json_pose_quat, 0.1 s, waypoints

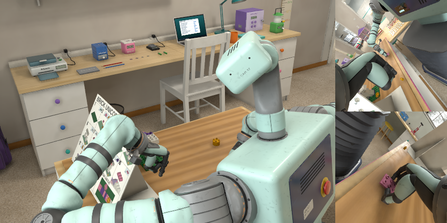R 327 -283 10, 0 1 -100, 26 97 2, 17, tips 14 18 90, 14 58 91, 5 37 60. L 349 99 211, -1 -3 -100, 26 97 -3, 0, tips 18 -37 67, 15 -40 105, 5 -37 63. Base. Camera -204 643 797, 61 -65 -45, -74 -67 -4
{"right": {"position": [0.327, -0.283, 0.010], "rotation": [0.000, 0.130, 0.991, 0.008], "gripper": 0.017, "thumb": [0.014, 0.018, 0.090], "index": [0.014, 0.058, 0.091], "middle": [0.005, 0.037, 0.060]}, "left": {"position": [0.349, 0.099, 0.211], "rotation": [0.005, -0.131, -0.991, 0.014], "gripper": 0.000, "thumb": [0.018, -0.037, 0.067], "index": [0.015, -0.040, 0.105], "middle": [0.005, -0.037, 0.063]}, "base": [0.000, 0.000, 0.000]}

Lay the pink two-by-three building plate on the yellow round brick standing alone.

{"right": {"position": [0.327, -0.283, 0.020], "rotation": [0.003, 0.135, 0.991, 0.013], "gripper": 0.001, "thumb": [0.014, 0.020, 0.090], "index": [0.015, 0.055, 0.091], "middle": [0.005, 0.037, 0.058]}, "left": {"rotation": [0.004, -0.127, -0.992, 0.011], "thumb": [0.018, -0.038, 0.067]}, "base": [0.000, 0.000, 0.001]}
